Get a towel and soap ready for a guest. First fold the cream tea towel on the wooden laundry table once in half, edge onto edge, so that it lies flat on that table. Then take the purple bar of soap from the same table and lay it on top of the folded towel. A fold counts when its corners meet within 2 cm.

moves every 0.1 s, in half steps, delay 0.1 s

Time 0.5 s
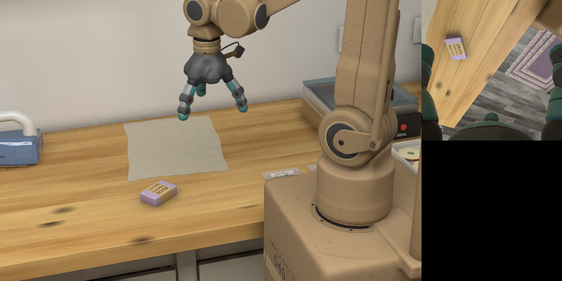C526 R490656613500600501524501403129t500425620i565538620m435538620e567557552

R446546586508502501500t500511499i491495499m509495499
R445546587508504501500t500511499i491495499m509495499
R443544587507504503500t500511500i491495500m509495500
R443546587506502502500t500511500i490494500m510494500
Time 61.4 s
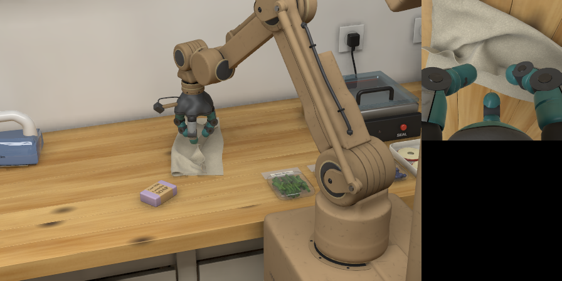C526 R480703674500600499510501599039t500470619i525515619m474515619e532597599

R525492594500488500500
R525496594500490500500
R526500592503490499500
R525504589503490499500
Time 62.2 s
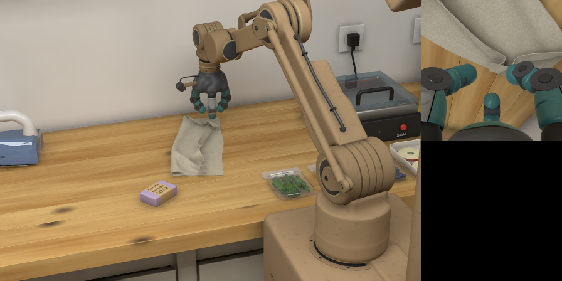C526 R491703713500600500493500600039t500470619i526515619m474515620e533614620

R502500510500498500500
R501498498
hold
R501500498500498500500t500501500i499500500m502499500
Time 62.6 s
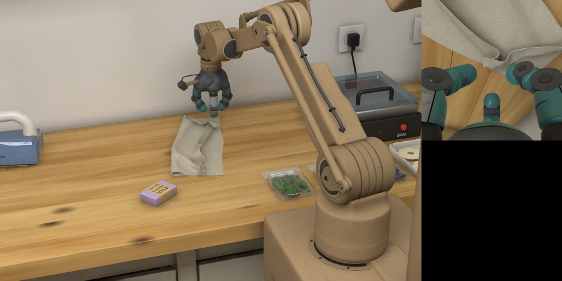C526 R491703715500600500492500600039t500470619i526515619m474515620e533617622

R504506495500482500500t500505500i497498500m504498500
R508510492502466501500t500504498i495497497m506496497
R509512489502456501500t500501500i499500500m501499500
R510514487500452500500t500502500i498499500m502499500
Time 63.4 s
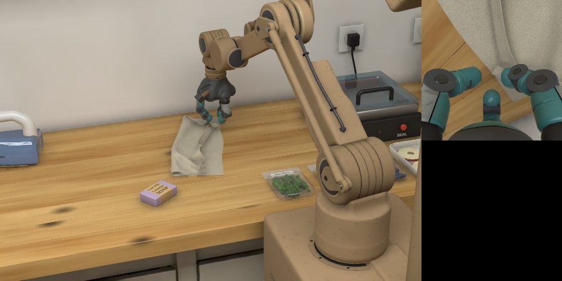C526 R495709712500600501444499583027t500475619i521512618m480511618e534614621

R501532498t500500501i501501501m498501501
R499526497
R500516500
Rt500498501i502501502
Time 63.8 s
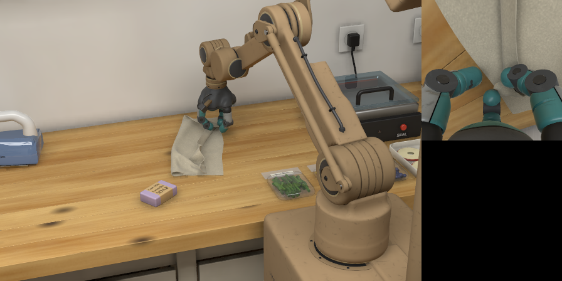C526 R495715711500600501441499581027t500476619i521512618m480512618e533617622

hold
R501498498
hold
hold
hold
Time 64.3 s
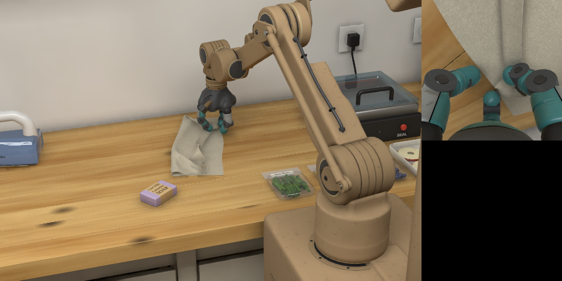C526 R495716711500600501441499581030t500474620i522513620m478513619e533617623

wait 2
R499500502t500503500i498499500m502499500
Rt500505500i495497501m504498500
R497500501t500506500i495497502
R497498503t500506500i493496503m505497503
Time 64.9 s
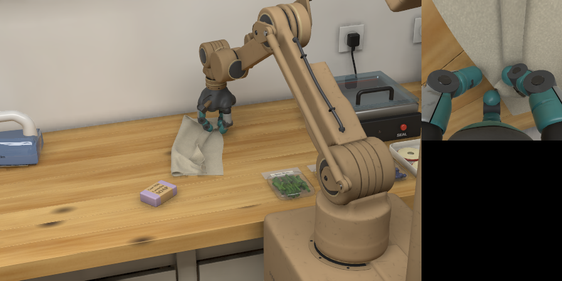C526 R495716712500600501441499581026t500477620i520512621m480512620e533617623

R497498503t500506500i493496500m505497503
R497500501t500506499m506496501
R497500501t500506499i495497498m507496498
Rt500506500
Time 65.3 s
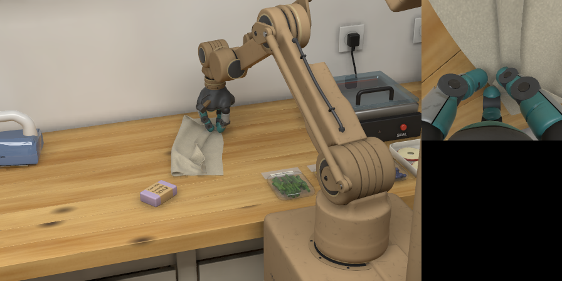C526 R494716712500600501441499581013t500484620i514508622m484509623e533618623

R499500502t500505500
R499500502t500505499
Rt500505498
Rt500504498
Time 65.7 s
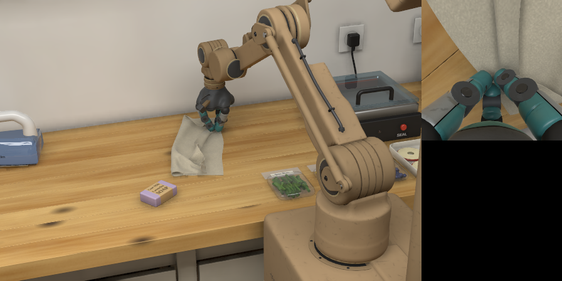C526 R494716713500600501441499581005t500490620i512507621m488507621e533618623

Rt500503498i503502502
R500498500t500504498m497502502
hold
Rt500501500
Rt500501500
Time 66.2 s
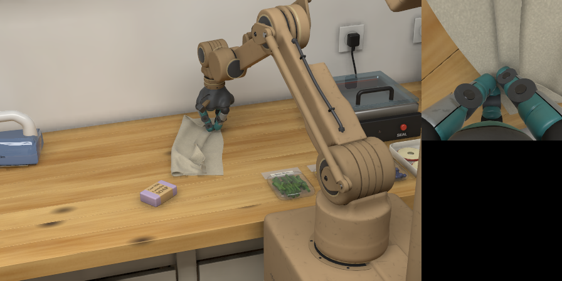C526 R494716713500600501441499581006t500494617i515509623m486508622e533618623

Rt500501499i496498498m503498498
Rt500507495i487493492m513493492
Rt500501500i497499499m502499499
Rt500497502i499499500m501499500
Rt500498502
Rt500501500i498499499
Rm502499499
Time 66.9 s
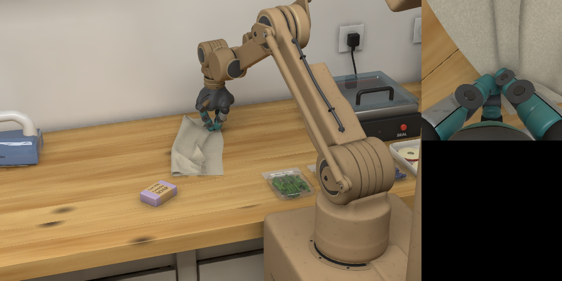C526 R494716713500600501441499581003t500494617i513507622m487507622e533618623

R500498500
Ri502501501
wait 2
R501498498
hold
R500498500i497498499
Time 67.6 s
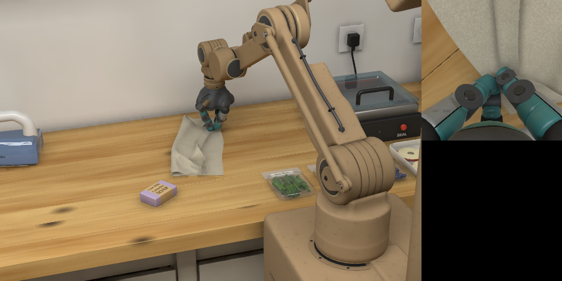C526 R494715713500600501441499581003t500495616i515508623m488507622e533618623

Rt500508494i486492491m512493492
Rt500514488i477487481m521488482
Rt500517485i475486477m524486477
Rt500517484i475485474m525485474
hold
Ri475485474m525485474
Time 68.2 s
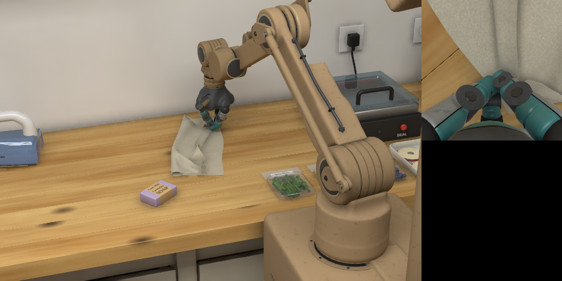C526 R494715713500600501441499581000t500497615i510506620m490506620e533618623

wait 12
R498484499
R497472501
R490466502
R483468504
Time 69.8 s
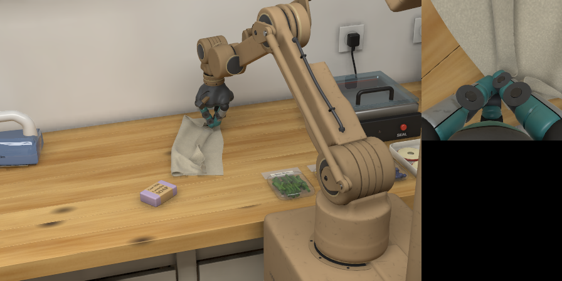C526 R493712713500600501441499581000t500497615i510506620m490506620e533617622

R481470505
R482474505
R489484504
hold
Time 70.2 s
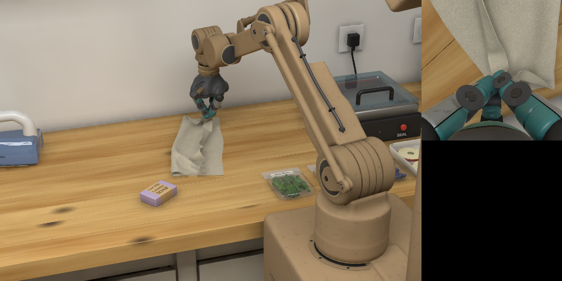C526 R490706714500600501441500581000t500497615i510506620m490506620e532616622

hold
hold
hold
hold
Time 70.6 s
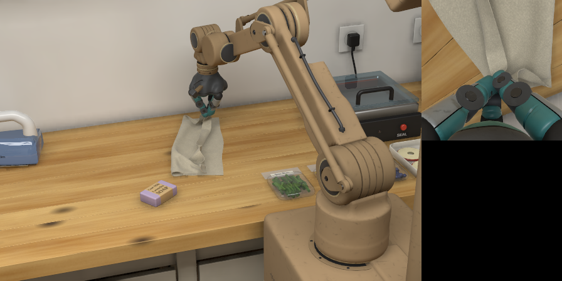C526 R489705714500600501441500581000t500497615i510506620m490506620e532617622

hold
hold
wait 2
R488484503501506503500
R473468508505512504500
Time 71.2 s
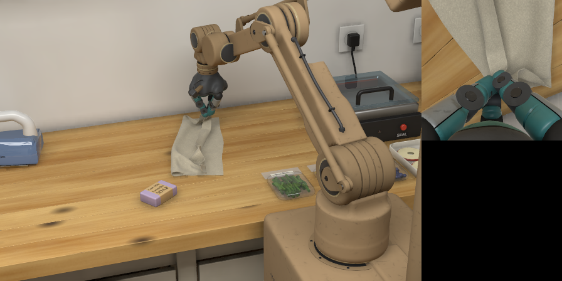C526 R489705714500600501441499581000t500497615i510506620m490506620e532616622

R465460511507516505500
R462456512507518505500
R460454513506518507500
R457454514508518508500t500497502i498499499m502499499
